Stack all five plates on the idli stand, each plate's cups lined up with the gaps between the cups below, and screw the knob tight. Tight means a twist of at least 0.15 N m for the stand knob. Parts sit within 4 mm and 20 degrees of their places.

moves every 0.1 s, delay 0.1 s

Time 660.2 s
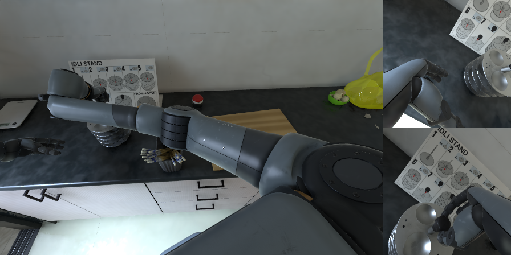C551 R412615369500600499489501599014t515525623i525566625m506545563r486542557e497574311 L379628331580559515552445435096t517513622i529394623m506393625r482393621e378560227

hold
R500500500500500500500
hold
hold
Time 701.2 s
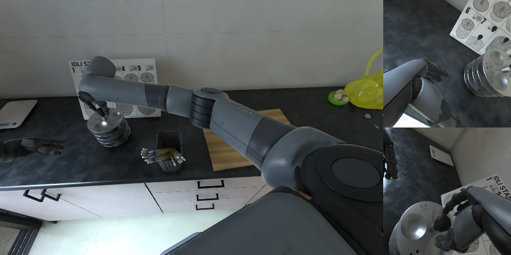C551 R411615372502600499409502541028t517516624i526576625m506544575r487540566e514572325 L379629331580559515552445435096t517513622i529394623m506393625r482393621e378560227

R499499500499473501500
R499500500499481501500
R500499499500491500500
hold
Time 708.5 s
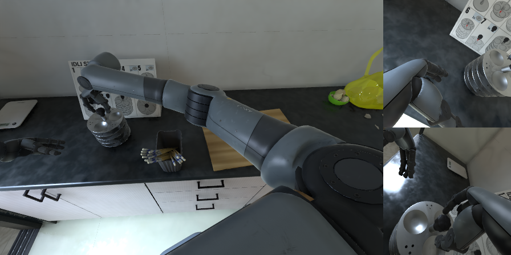C551 R411615372502600499402502518028t517516624i526577625m506544575r487540566e511569324 L379629330580559515552445435096t517513622i529394623m506393625r482393621e378560227

R500500500500495500500
hold
hold
hold
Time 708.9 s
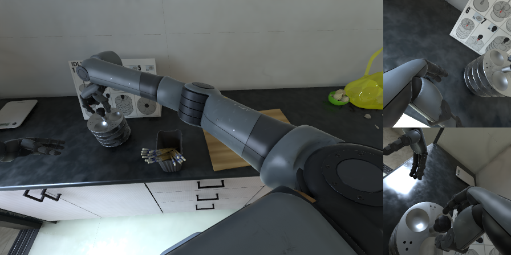C551 R410615373501600500400501506028t517516624i526577625m506544575r487540566e508567323 L379629331580559515552445435096t517513622i529394623m506393625r482393621e378560227

hold
Rt500505500i499494500
hold
Rt500505500i499494500
Rt500504500i499493500
Rt500504500i499493500
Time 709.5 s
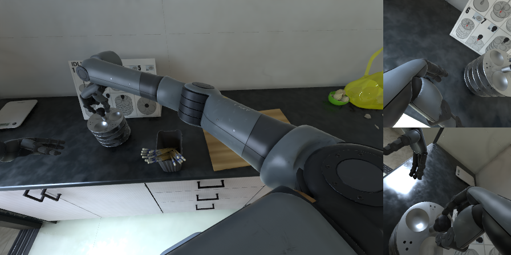C551 R410615373501600500400501506021t517520624i526571625m506544575r487540566e508567323 L379629331580559515552445435096t517513622i529394623m506393625r482393621e378560227

Rt500504500i499493500
Rt500504500i500499499
Rt500501500i499495499
Rt501508499i499488497m500500499r500500499
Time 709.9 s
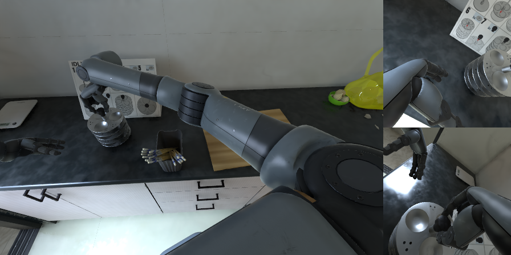C551 R410615373501600500400501506016t517524624i525568626m506544575r487540566e508567323 L379629331580559515552445435096t517513622i529394623m506393625r482393621e378560227

Rt501514497i498482495m500500497r500500497
R501500500500501500500t501517496i498479493
R502500500500505500500m500500497r500500497
R502500501500510500500t503516495m500500497r500500497e510502506
R502500501500514500500m500500497r500500497
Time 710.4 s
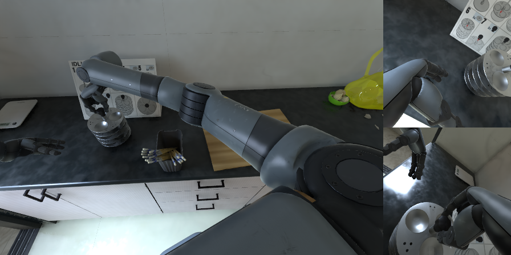C551 R410615372501600500400501509013t515525624i525565626m506544571r487540563e509568324 L379629331580558515552445435096t517513622i529394623m506393625r482393621e378560227

R502499501500517500500m500500497r500500497
R502499500500519500500
R502499500500519500500t504516496m500500497r500501497
R502499500500519500500
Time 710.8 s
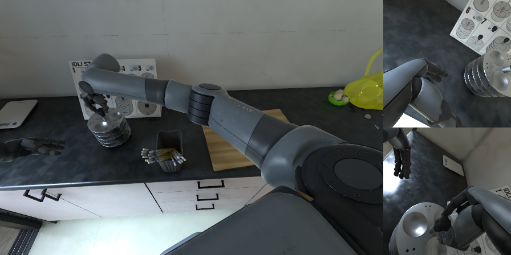C551 R411616372501600499405501532013t515525623i525565625m506544568r487540560e514570326 L379629331580559515552445435096t517513622i529394623m506393625r482393621e378560227

R502499499500519500500i498481493m500500497
R502500499500518500500m500501498r500501499
R502500499500518500500
R502500499500519499500
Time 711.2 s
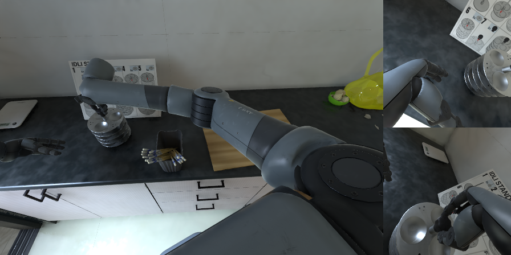C551 R411616371500600499418501557013t515525623i525565625m506544565r487541557e515572326 L379629330580558515552445435096t517513622i529394623m506393625r482393621e378560227

R502500499500519499500
R502500499500518500500
R502500499500518500500
R502500499500519499500
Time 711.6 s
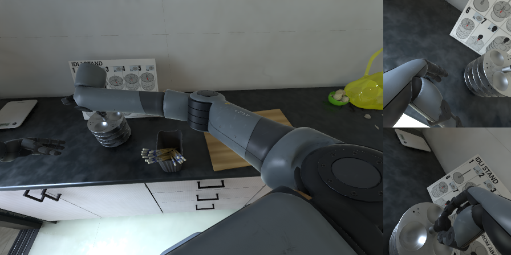C551 R412616371500600499437501578014t515525623i525565625m506545564r487542557e512573324 L379629331580559515552445435096t517513622i529394623m506393625r482393621e379560227

R502499499500519499500e488496495
R502499499500518500500
R502499499500518500500
R501499499500519499500
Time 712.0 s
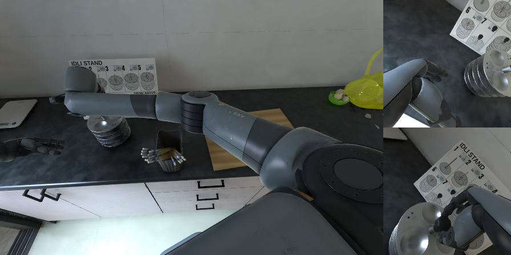C551 R412615370500600499461501592014t516525623i525565625m506545564r487542557e508572321 L379628330580558515552445435096t517513622i529394623m506393625r482393621e378559227

R501499499500518499500
R501499499500514500500
R501499499500509500500t505517496m500500499r500501499
hold
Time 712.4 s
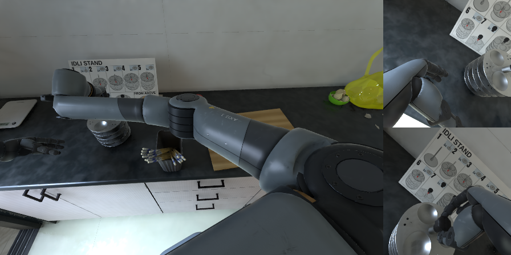C551 R412615370500600499485501599014t515524623i525565625m506545564r487542557e501570317 L379628331580559515552445435096t517513622i529394623m506393625r482393621e378559227

R501499499
hold
hold
Rt502510498i499489497
Rt500502500i500498500
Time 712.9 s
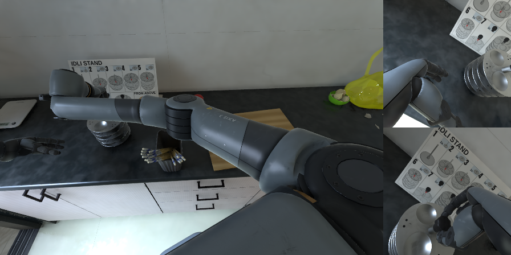C551 R412615369500600499488501599016t516523623i525566626m506545563r486543556e500570316 L379628330580559515552445435096t517513622i529394623m506393625r482393621e378559227

Rt500499500i500501500
Rt500499500i500501500
Rt500498500i500501500
Rt500497500i500502500
Rt501493500i501509499m500499503r500499503
Rt500493500i501511499m500500506r500498506
Rt500496500i500507499m500501507r500498508
